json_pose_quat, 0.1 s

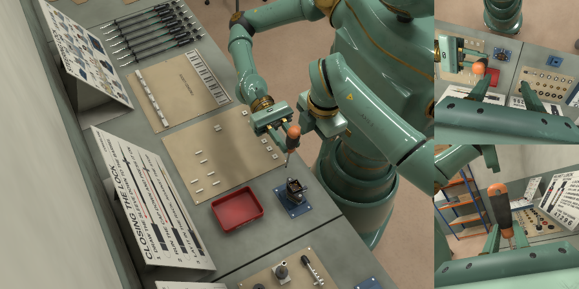R 385 37 1022, 1 100 -6, 100 -1 -1, 27. L 387 120 1145, -1 -1 -100, 1 100 -1, 64. Base. Camera 793 514 1919, -22 -52 -82, -89 45 -5
{"right": {"position": [0.385, 0.037, 1.022], "rotation": [0.485, -0.519, -0.511, -0.485], "gripper": 0.027}, "left": {"position": [0.387, 0.120, 1.145], "rotation": [0.003, -0.005, -1.000, 0.003], "gripper": 0.064}, "base": [0.000, 0.000, 0.000]}

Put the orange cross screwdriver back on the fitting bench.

{"right": {"position": [0.388, -0.018, 1.017], "rotation": [0.417, -0.575, -0.566, -0.418], "gripper": 0.017}, "left": {"position": [0.387, 0.153, 1.145], "rotation": [0.004, -0.005, -1.000, -0.001]}}
